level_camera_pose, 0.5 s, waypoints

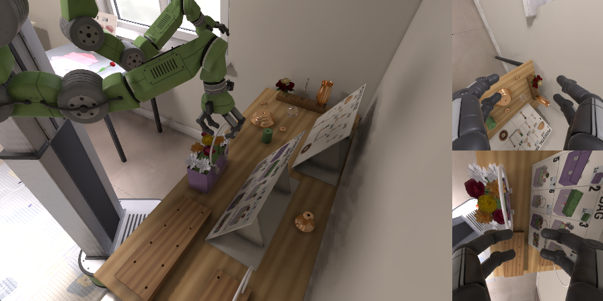R -2 485 569, 13 99 -5, 88 -14 -45, 40, tips 18 -28 131, 18 27 131, -18 28 131, -18 -28 131. L -31 438 1187, 51 74 43, 57 -67 48, 95, tips 18 56 147, 18 -55 147, -18 -55 147, -18 56 147. Base. Camera 1535, 1 70 71, 100 -2 0
R499621392513599495588486455040t500500500i500500500m500500500r500500500 L492609547551574543557433548095t500500500i500500500m500500500r500500500 B500500500

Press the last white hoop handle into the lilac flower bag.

R503622344514599493587485452040t500500501r500500501 Li500499500
